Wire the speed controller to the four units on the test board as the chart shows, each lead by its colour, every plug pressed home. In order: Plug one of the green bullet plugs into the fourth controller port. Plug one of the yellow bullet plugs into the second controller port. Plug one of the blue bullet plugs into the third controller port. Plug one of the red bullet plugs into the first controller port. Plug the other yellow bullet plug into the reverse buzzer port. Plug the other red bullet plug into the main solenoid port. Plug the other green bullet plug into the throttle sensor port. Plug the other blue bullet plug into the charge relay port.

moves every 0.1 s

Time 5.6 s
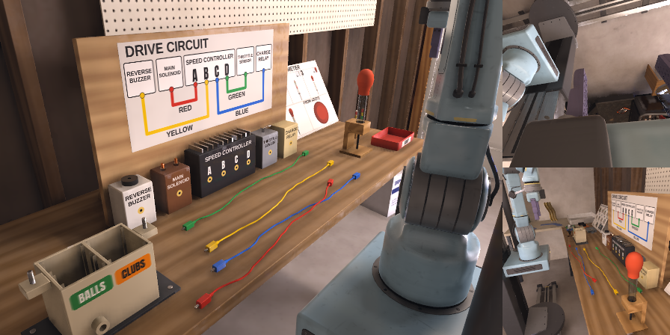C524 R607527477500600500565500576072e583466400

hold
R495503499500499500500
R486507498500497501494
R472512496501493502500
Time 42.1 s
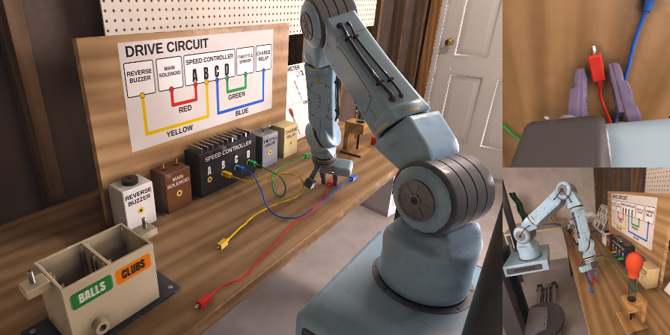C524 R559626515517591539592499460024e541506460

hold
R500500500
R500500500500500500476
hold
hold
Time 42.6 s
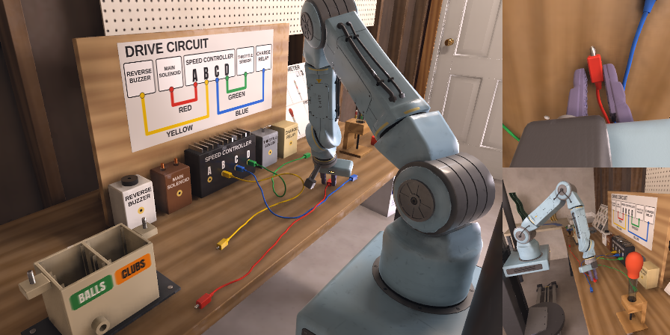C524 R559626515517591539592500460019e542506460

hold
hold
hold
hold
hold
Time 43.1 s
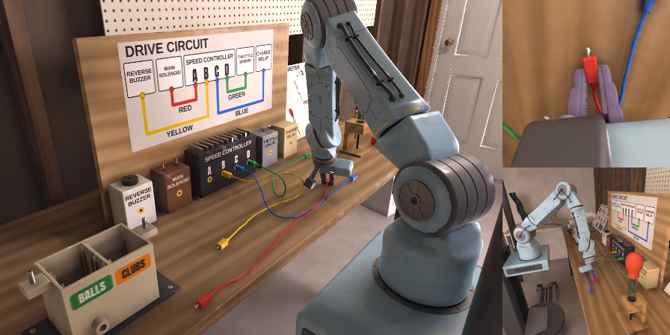C524 R559626515517591539592500460013e542506460

R500491501500499500500
R500480501500497500500
R500464501500492500500
R499450501500487500500
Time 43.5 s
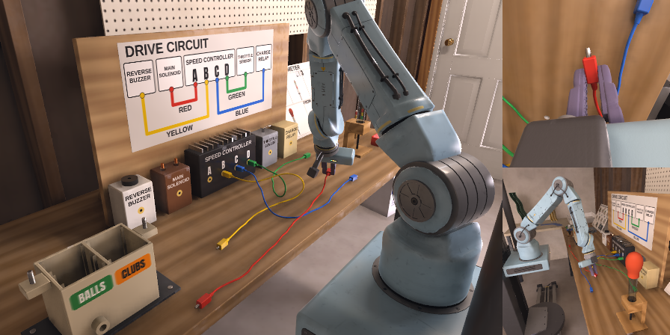C524 R559617515515591540594500465013e543500455

R494442498500484500500
R486442494500483500500
R474450487500483500500
R464460481500484500500
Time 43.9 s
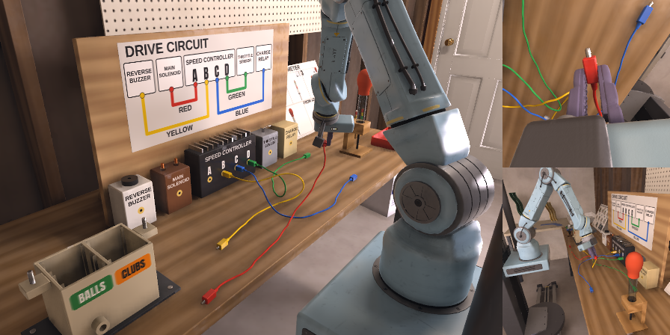C524 R551591511503590543600500493013e547484438

R453474476500483500500
R448487473500483500500
R447496471500483500500
R447501470499483500500
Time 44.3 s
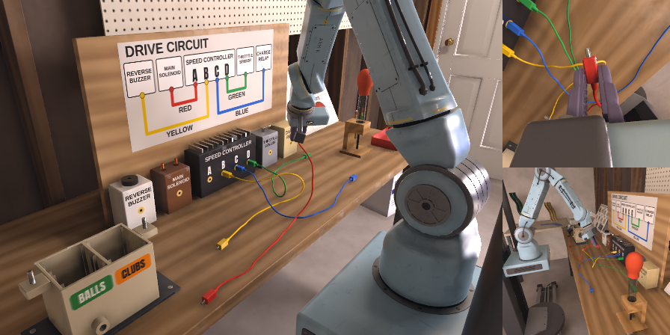C524 R529586499493590542598499519013e544479425

R446504468499482501500
R446505469500482501500
R445506470500483500500
R445510472500483500500
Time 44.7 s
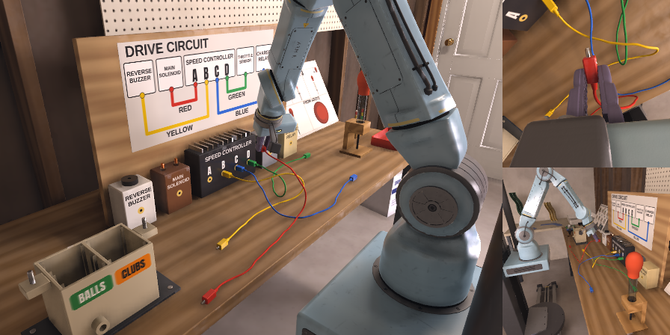C524 R504588485482591538590500544013e538479419

R448518477500483500500
R453527483500482500500
R463540495500482501500
R475549508500483501500
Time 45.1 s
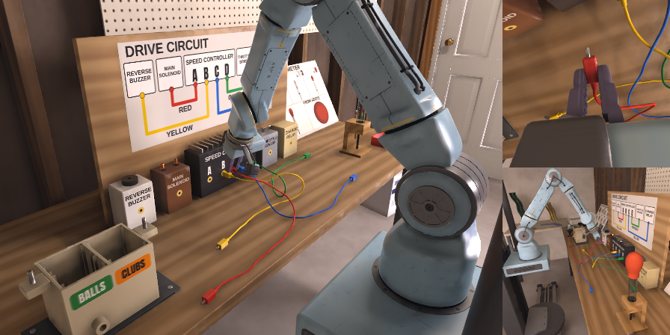C524 R486602480472591532575499566013e530486427

R479545516500487501500
R479534517500490501500
R483521514500494500500
R490511511500498500500
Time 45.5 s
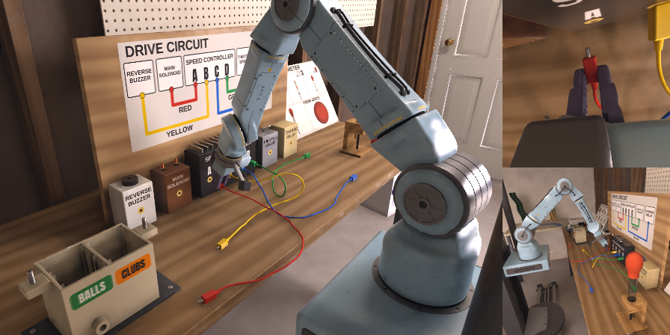C524 R478615487468591528565500576013e526499443

R495504506500499500500
hold
hold
hold
hold
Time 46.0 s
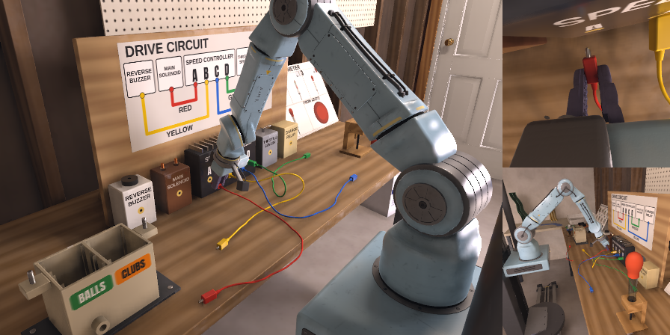C524 R477616488468591528565500576013e526501444

R501500502
R502500504
R502500506
R501499506
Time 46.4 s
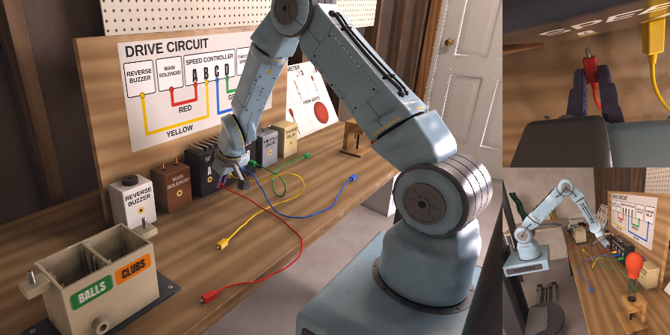C524 R478616489468591528565500576013e526501445

R500499505
R498500504
R496500504
R495500504
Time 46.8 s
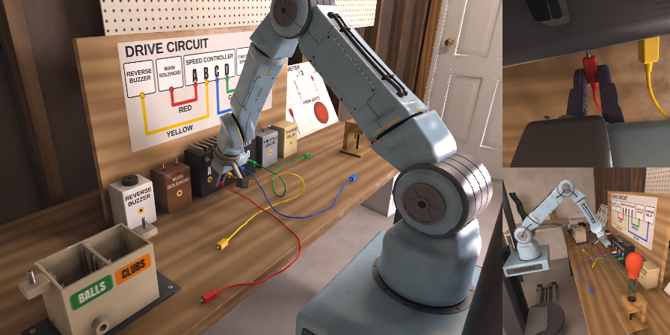C524 R476616491468591528565500576013e526502445

R496500504
R496500504
R495500504
R494500506
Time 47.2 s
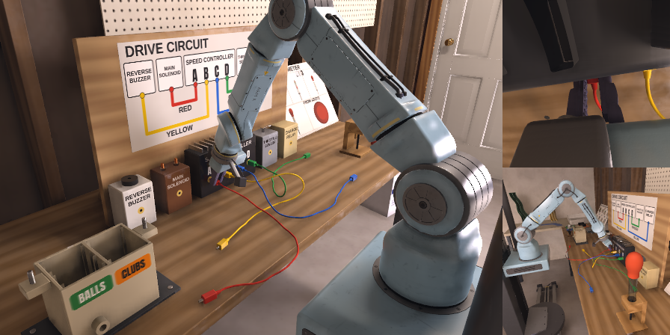C524 R475615492468591527565500576013e525502445

R494501506
R493501507
R493501507
R500501501500500500500
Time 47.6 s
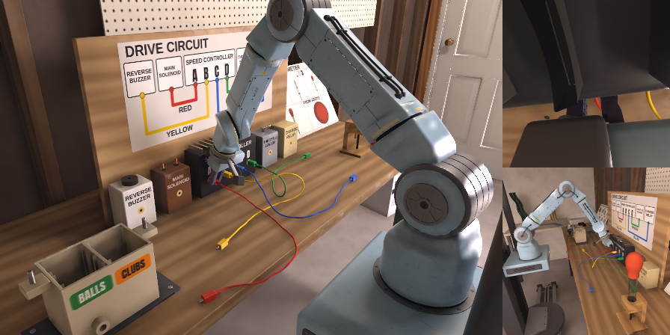C524 R474615493469591527565500576013e524503445

R499501501501500501500
hold
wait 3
R500501501
R501501500
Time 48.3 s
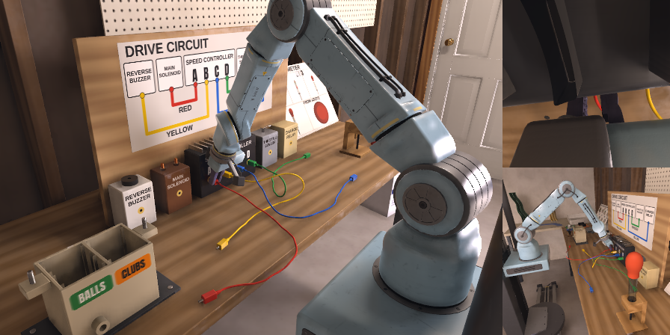C524 R474615493468591527565500576013e525503446

hold
hold
R501501500500500500514
R501501500500500500511
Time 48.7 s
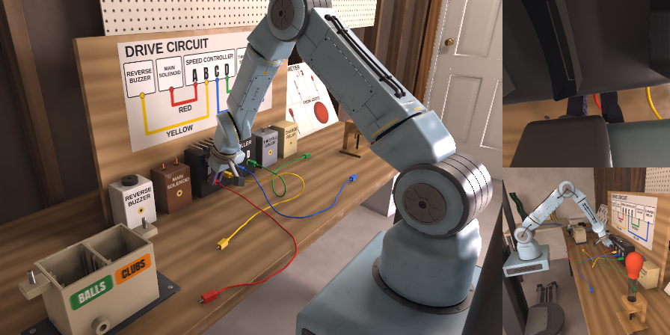C524 R474615493468591527565500576013e525503446

hold
hold
hold
hold
R502493497
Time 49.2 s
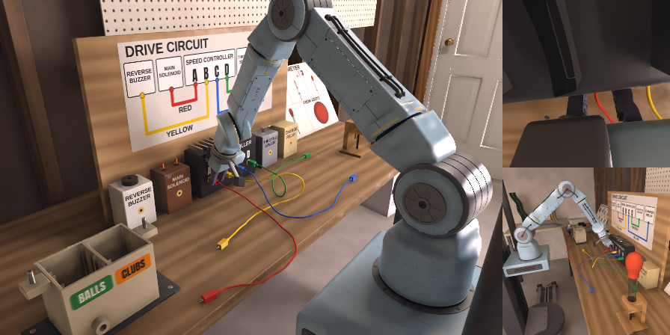C524 R474616493468591527565500576024e525503446

R504485493500498500500
R506477487500489500500
R509476482500480500500
R511480476500475500500
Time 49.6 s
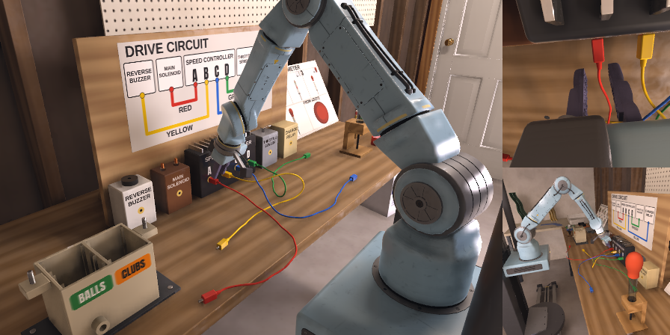C524 R476609489465591524556500583024e534496445

R510487470500473500500
R509495467500472500500
R510500467500472500500
R511503466500472501500
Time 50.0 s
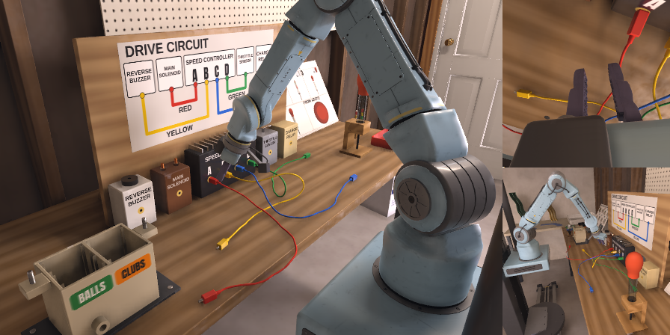C524 R482604474459591507514499599024e548493450

R511504466499472501500
R511504467499472500500
R511504467500473500500
R511505466500473500500
